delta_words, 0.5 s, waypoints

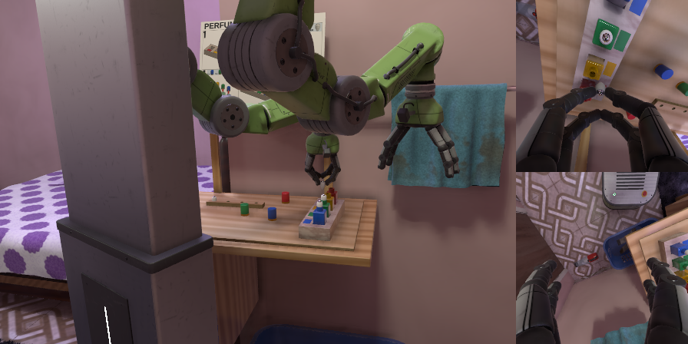R 340 234 927, 2 100 2, -76 0 65, 126, tips 18 -74 147, 18 74 147, -18 74 147, -18 -74 147. L 173 340 1246, -1 97 26, -100 -1 2, 10, tips 18 10 147, 18 -16 147, -18 -7 144, -18 4 143. Base. Camera 472, -1 24 97, 100 4 0

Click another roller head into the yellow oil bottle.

R right 0t500500500i500500500m500500500r500500500 L right 20 down 3 near 12 tipright 1 close 10t500485493i500522490m500513493r500487493 B500500500
